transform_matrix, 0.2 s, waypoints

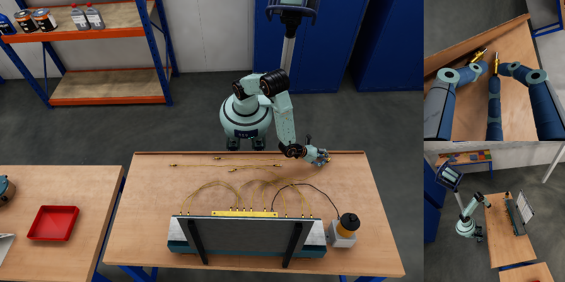R 307 404 28, -16 81 -56, 80 44 41, 15, tips 0 -19 148, 12 7 146, -12 7 146. Base. Camera 1204 -18 1310, -62 -11 -78, -6 99 -10
matrix: -0.576 0.802 -0.156 0.307 0.386 0.435 0.813 0.404 0.720 0.409 -0.560 0.028; gripper: 0.015; thumb: 0.000 -0.019 0.148; index: 0.012 0.007 0.146; middle: -0.012 0.007 0.146
base: 0.000 0.000 0.000

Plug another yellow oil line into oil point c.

matrix: -0.577 0.802 -0.156 0.313 0.385 0.435 0.814 0.404 0.720 0.409 -0.560 0.044; gripper: 0.022; thumb: 0.000 -0.019 0.146; index: 0.016 0.010 0.146; middle: -0.016 0.010 0.146
